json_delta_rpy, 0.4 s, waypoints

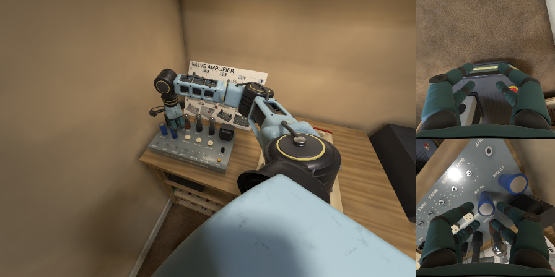R 527 -292 936, 3 1 -100, 96 -27 3, 37, tips 19 -27 130, 19 26 131, -19 18 129, -19 -18 129. L 51 316 418, -10 0 -99, 98 -17 -10, 40, tips 19 28 131, 19 -28 131, -19 -28 131, -19 27 131. Base. Head -47 50. Camera 105 -57 1398, 44 -47 -77, -73 -68 0

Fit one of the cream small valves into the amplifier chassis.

{"right": {"position": {"x": -0.1, "y": -0.2, "z": 3.1}, "rotation": {"roll": -0.1, "pitch": 0.0, "yaw": 0.0}, "grip": 0.32, "thumb": {"thumb_x": 0.1, "thumb_y": 0.5, "thumb_z": 0.6}, "index": {"index_x": 0.0, "index_y": 0.5, "index_z": -0.1}, "middle": {"middle_x": 0.0, "middle_y": 6.5, "middle_z": 1.3}, "ring": {"ring_x": 0.0, "ring_y": -7.6, "ring_z": 1.5}}, "left": {"position": {"x": 0.0, "y": -0.2, "z": 0.0}, "thumb": {"thumb_x": 0.0, "thumb_y": 0.1, "thumb_z": 0.0}, "index": {"index_x": 0.0, "index_y": 0.4, "index_z": 0.3}, "middle": {"middle_x": 0.0, "middle_y": -0.5, "middle_z": 0.3}, "ring": {"ring_x": 0.0, "ring_y": 0.6, "ring_z": 0.2}}, "base": {"forward": 0.0, "left": -0.1, "turn_left": 0.0}}
